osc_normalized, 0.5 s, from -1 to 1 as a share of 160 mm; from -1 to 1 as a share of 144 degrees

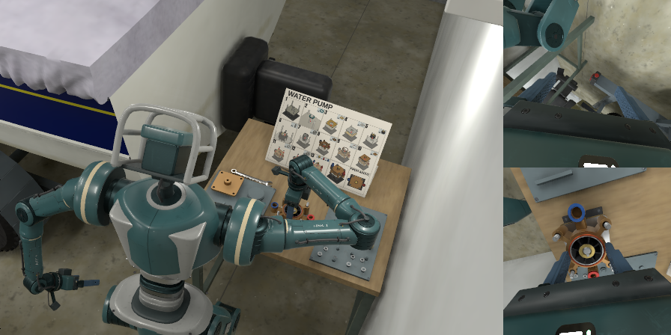R 374 -301 917, 0 0 -100, 99 -11 0, 66. L 82 390 557, 61 -46 -64, 18 87 -46, 110. Base. Camera -761 -391 2283, 67 15 -72, 27 -96 6

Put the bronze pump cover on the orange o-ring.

[-0.009, 0.000, 0.001, 0.000, 0.000, 0.000, -0.46, 0.000, 0.000, 0.000, 0.000, 0.000, 0.000, -1.00, 0.000, 0.000, 0.000]
